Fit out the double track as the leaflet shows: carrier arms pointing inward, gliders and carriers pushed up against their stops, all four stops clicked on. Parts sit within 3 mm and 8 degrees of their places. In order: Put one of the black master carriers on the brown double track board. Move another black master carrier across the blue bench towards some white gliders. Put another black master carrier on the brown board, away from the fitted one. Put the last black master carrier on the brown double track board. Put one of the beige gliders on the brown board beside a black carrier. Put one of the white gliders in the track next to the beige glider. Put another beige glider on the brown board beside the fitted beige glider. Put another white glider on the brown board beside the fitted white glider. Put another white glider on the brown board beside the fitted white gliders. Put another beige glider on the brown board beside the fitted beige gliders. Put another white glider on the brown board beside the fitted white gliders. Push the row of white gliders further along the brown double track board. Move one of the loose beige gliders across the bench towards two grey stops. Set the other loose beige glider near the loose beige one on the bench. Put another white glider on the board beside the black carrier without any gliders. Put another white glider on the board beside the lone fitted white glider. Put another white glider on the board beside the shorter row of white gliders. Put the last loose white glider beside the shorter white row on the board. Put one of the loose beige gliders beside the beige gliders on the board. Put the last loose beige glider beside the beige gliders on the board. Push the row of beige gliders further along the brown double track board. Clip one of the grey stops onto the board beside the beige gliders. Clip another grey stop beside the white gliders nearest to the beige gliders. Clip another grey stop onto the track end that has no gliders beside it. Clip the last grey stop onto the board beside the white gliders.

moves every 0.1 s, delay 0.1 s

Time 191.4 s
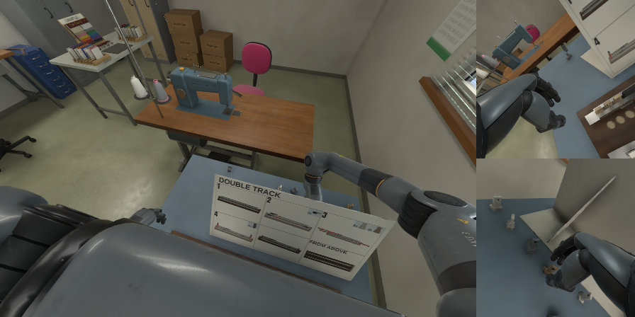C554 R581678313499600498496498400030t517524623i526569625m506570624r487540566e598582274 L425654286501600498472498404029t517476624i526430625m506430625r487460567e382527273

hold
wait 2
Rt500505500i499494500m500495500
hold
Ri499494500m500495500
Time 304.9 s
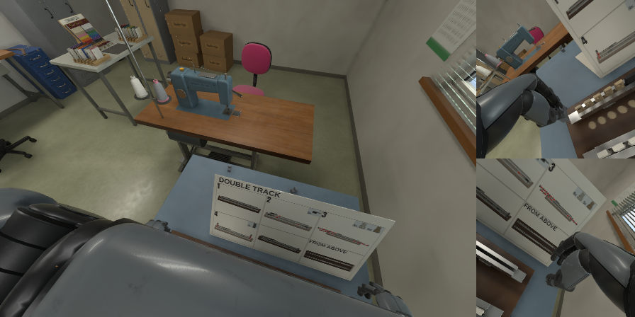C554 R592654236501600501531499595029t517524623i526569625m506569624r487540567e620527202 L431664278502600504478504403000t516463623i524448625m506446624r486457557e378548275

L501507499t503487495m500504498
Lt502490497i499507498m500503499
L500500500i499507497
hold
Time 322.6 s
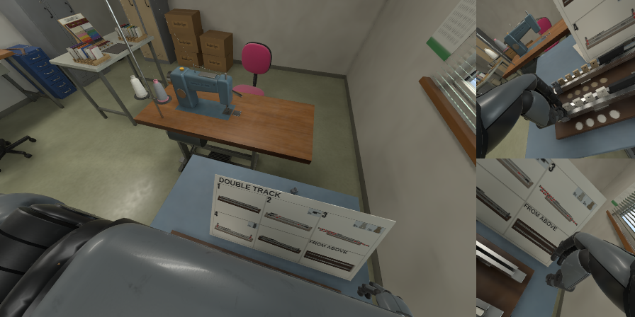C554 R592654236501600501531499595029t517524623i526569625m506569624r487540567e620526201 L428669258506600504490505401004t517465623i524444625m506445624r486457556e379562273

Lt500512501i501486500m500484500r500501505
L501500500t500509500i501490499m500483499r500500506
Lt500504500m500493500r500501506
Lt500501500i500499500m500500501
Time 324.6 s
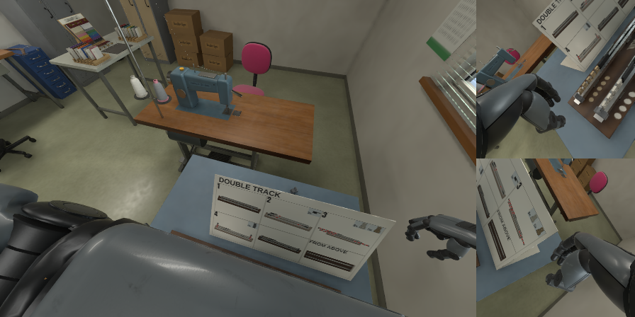C554 R627624274504598482464518592029t517524623i526569625m506570624r487540567e615520196 L417647272500600498441499419029t517476623i526430625m506430625r487460566e385516268

R501497536508472512500
R500498535507473512500
R500499533505473512500
R499501530503473511500
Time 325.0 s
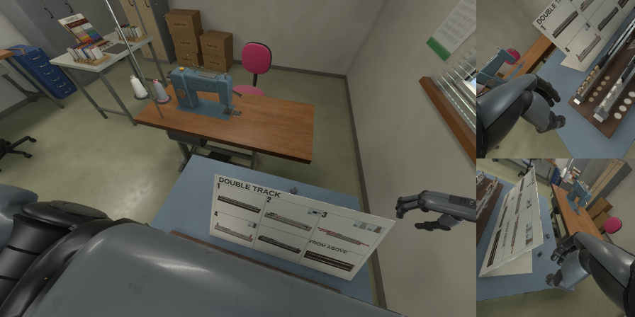C554 R626622287492599492432501573029t517524623i526569625m506570624r487540567e622529207 L417647272500600498441499419029t517476623i526430625m506430625r487460566e385516268

R496503528501471510500
R494504525500471508500
R493506523500471506500e501527551
R492508521499470505500e495524553
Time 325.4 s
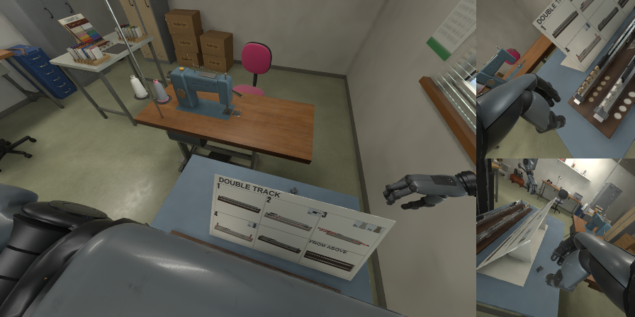C554 R624623298481598489409486539029t517524623i526569625m506570624r487540567e627542227 L417647272500600498441499419029t517476623i526430625m506430625r487460566e385516268

R490510518499470504500e491520553
R489511516499469503500e486518549
R489511513499468501500
R488513510500468500500
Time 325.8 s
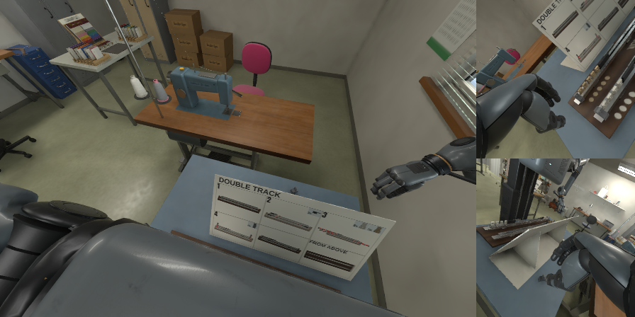C554 R620626305480596480402479495029t517524623i526569625m506570624r487540567e624552249 L417647272500600498441499419029t517476623i526430625m506430625r487460566e385516268

R487514508501469500500
R486515506502469499500
R486516504503468499500
R485516502503468499500
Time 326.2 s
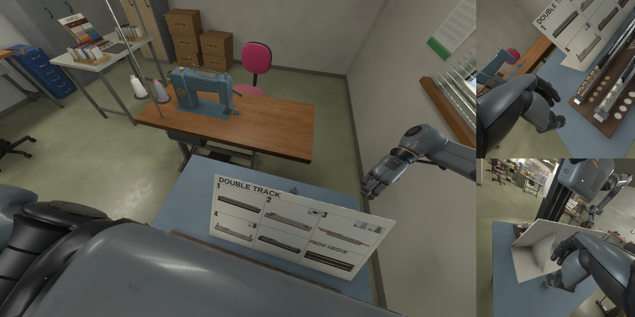C554 R616632307491596475415479451029t517524623i526569625m506570624r487540567e617556263 L417647272500600498441499419029t517476623i526430625m506430625r487460566e385516268

R484517500504468500500
R484517499505468500500
R484517497505469501500
R483518497505469502500e495492508
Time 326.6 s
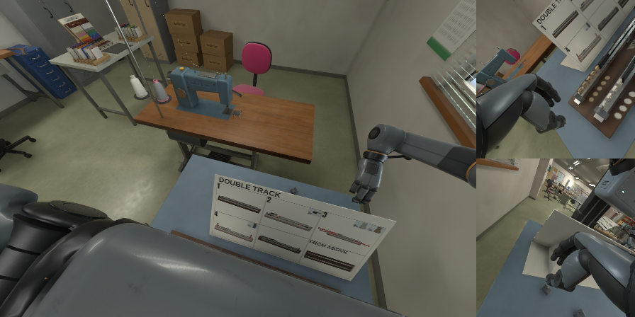C554 R611640307503598479449483416029t517524623i526569625m506570624r487540567e613555269 L417647272500600498441499419029t517476623i526430625m506430625r487460566e385516268

R484518497505468502500
R485517497505469503500
R485518497504469504500
R485518497504469504500
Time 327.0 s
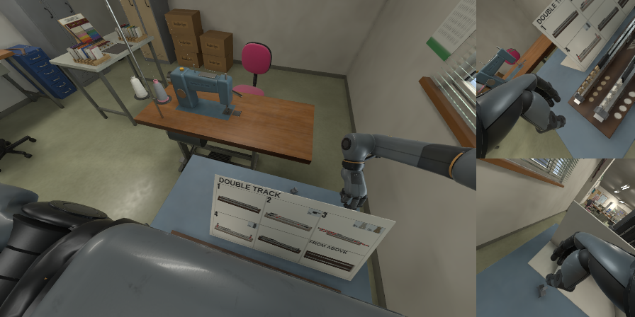C554 R605648306507599489494490401029t517524623i526569625m506570624r487540567e612553272 L418648272500600498441499419029t517476623i526430625m506430625r487460566e385516268

R485519497504469504500
R485520497503470505500e498504502
R486521498502474505500
R489522497501479504500
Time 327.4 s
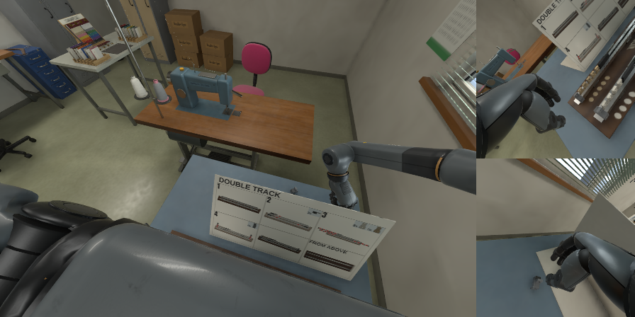C554 R600657306503600497540496408029t517524623i526569625m506570624r487540567e611553273 L418648272500600498441499419029t517476623i526430625m506430625r487460566e385516268

R494521497501488502500
R498518498
R500511500
R500504500500500500500
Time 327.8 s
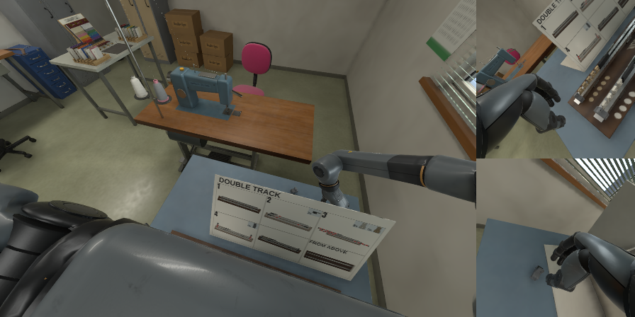C554 R597666305500600499558499418029t517524623i526569625m506570624r487540567e609557275 L418648272500600498441499419029t517476623i526430625m506430625r487460566e385516268

hold
hold
hold
R503506501
R505512503
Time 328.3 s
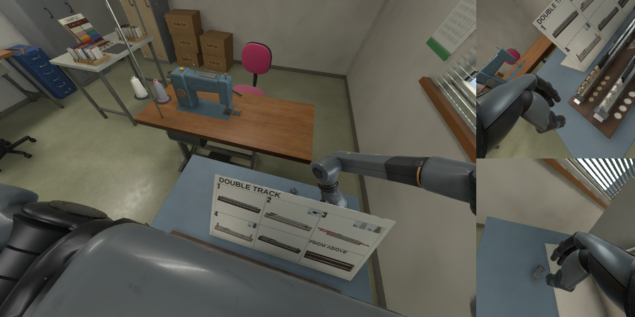C554 R597667305500600499558499418029t517524623i526569625m506570624r487540567e609558275 L418648272500600498441499419029t517476623i526430625m506430625r487460566e385516268

R505517503
R504519502
R503516501
R501510501
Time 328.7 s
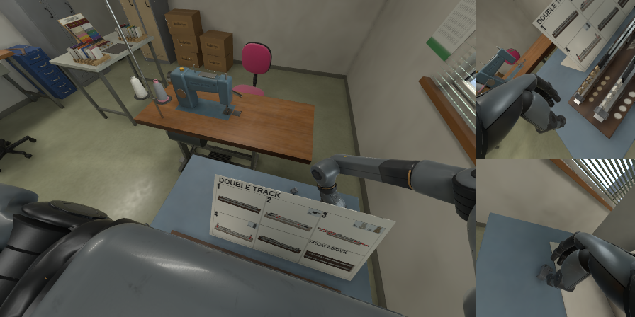C554 R599674306500600498557499418029t517524623i526569625m506570624r487540567e606563276 L417648272500600498441499419029t517476623i526430625m506430625r487460566e385516268

R501504501
hold
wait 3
Rt500505500i499494500m500495500
hold
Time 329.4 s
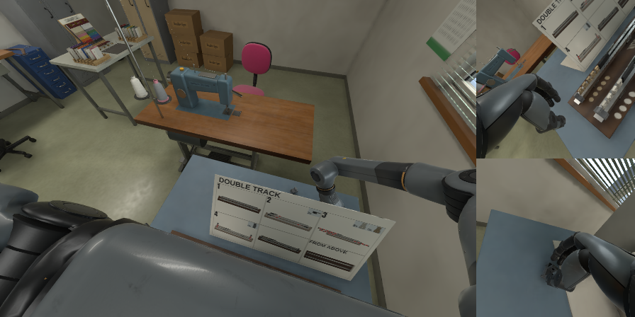C554 R599676307500600499558499418029t517524623i526569625m506570624r487540567e605565276 L417648272500600498441499419029t517476623i526430625m506430625r487460566e385516268

Ri499494500m500495500
Rt500504500i499494500m500495500
Ri499494500m500495500
Rt500504500i499494500m500495500
